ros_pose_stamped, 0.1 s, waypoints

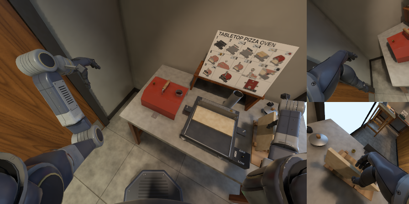R 379 -685 139, 13 2 -99, -36 -93 -7, 34, tips 15 22 125, 21 71 125, 4 71 125, -12 72 122, -28 73 109. L 549 294 376, 20 -3 -98, -96 17 -21, 96, tips 15 12 123, 21 -106 124, 4 -106 125, -13 -107 122, -28 -104 102. Base. Head 0 53. Camera 107 -1 763, 59 0 -80, 0 -100 0
right_pose: {position: {x: 0.3794, y: -0.6852, z: 0.1391}, orientation: {x: -0.981, y: 0.184, z: -0.060, w: 0.024}}
right_gripper: {position: 0.0345}
right_thumb: {thumb_x: 0.0151, thumb_y: 0.0219, thumb_z: 0.1245}
right_index: {index_x: 0.0213, index_y: 0.0713, index_z: 0.1255}
right_middle: {middle_x: 0.0040, middle_y: 0.0714, middle_z: 0.1252}
right_ring: {ring_x: -0.0124, ring_y: 0.0718, ring_z: 0.1218}
right_little: {little_x: -0.0277, little_y: 0.0734, little_z: 0.1093}
left_pose: {position: {x: 0.5489, y: 0.2943, z: 0.3764}, orientation: {x: -0.640, y: 0.761, z: -0.079, w: 0.067}}
left_gripper: {position: 0.0960}
left_thumb: {thumb_x: 0.0150, thumb_y: 0.0120, thumb_z: 0.1231}
left_index: {index_x: 0.0211, index_y: -0.1057, index_z: 0.1242}
left_middle: {middle_x: 0.0040, middle_y: -0.1062, middle_z: 0.1253}
left_ring: {ring_x: -0.0125, ring_y: -0.1069, ring_z: 0.1215}
left_little: {little_x: -0.0281, little_y: -0.1044, little_z: 0.1022}
base: {forward: 0.0000, left: 0.0000, turn_left: 0.000}
head: {pan: 0.001, tilt: 0.932}

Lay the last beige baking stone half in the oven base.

right_pose: {position: {x: 0.3832, y: -0.6860, z: 0.1154}, orientation: {x: -0.980, y: 0.188, z: -0.060, w: 0.020}}
right_gripper: {position: 0.0348}
right_thumb: {thumb_x: 0.0149, thumb_y: 0.0222, thumb_z: 0.1245}
right_little: {little_x: -0.0277, little_y: 0.0736, little_z: 0.1093}
left_pose: {position: {x: 0.5490, y: 0.2948, z: 0.3762}, orientation: {x: -0.640, y: 0.761, z: -0.080, w: 0.067}}
base: {forward: 0.0001, left: -0.0004, turn_left: 0.000}
head: {pan: 0.016, tilt: 0.925}
